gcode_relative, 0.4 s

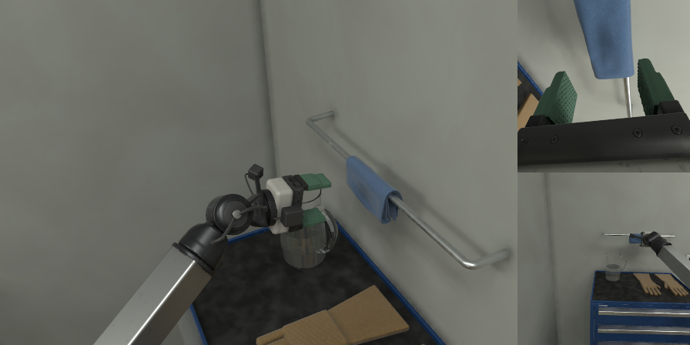R 916 -447 1289, 70 -69 -17, 12 -13 98, 70. Camera 179 -700 1873, 74 38 -55, 39 -91 -10

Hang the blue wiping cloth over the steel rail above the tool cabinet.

G91 G1 X-31.4 Y30.8 Z10.1
